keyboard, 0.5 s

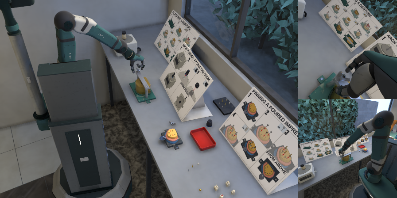R -65 1018 1450, 0 100 0, 85 0 53, 28, tips 15 17 125, 15 76 125, 6 43 74. Base. Camera 1940, 0 66 75, 100 0 0

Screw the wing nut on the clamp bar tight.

> a5 r3 s12 e1 x1
